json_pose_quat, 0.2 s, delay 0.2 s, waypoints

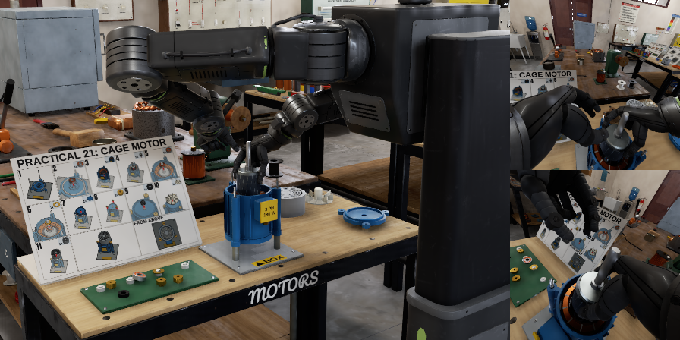R 490 79 958, -14 36 -92, 94 35 -1, 52, tips 11 7 105, 19 71 106, 4 72 105, -9 36 47, -18 35 43. L 489 133 1043, 7 -71 -71, -100 -10 0, 30, tips 13 -18 104, 20 -61 105, 5 -60 105, -8 -34 55, -18 -33 50. Base. Camera -808 933 1412, 80 -54 -27, -56 -83 -1
{"right": {"position": [0.490, 0.079, 0.958], "rotation": [0.165, -0.559, -0.805, -0.111], "gripper": 0.052, "thumb": [0.011, 0.007, 0.105], "index": [0.019, 0.071, 0.106], "middle": [0.004, 0.072, 0.105], "ring": [-0.009, 0.036, 0.047], "little": [-0.018, 0.035, 0.043]}, "left": {"position": [0.489, 0.133, 1.043], "rotation": [0.258, 0.683, -0.621, 0.284], "gripper": 0.030, "thumb": [0.013, -0.018, 0.104], "index": [0.020, -0.061, 0.105], "middle": [0.005, -0.060, 0.105], "ring": [-0.008, -0.034, 0.055], "little": [-0.018, -0.033, 0.050]}, "base": [0.000, 0.000, 0.000]}

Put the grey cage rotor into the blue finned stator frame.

{"right": {"position": [0.489, 0.079, 0.945], "rotation": [0.164, -0.559, -0.805, -0.112], "gripper": 0.038, "thumb": [0.015, 0.043, 0.096], "index": [0.018, 0.052, 0.103], "middle": [0.005, 0.055, 0.101], "ring": [-0.009, 0.036, 0.046], "little": [-0.018, 0.034, 0.044]}, "left": {"position": [0.489, 0.117, 1.028], "rotation": [0.258, 0.683, -0.621, 0.285], "middle": [0.005, -0.061, 0.105]}}
